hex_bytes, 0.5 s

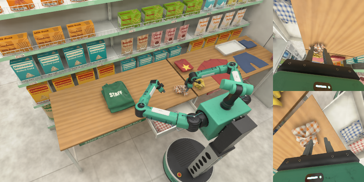R 603 1438 1219, -6 100 4, -3 4 -100, 39. L 340 1400 1162, 56 79 27, -43 0 90, 32. Base. Camera 2359, 3 77 63, 100 -4 0

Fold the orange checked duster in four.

8988419028188DBBA8B0875D7A276A80063C7FABAE800800800
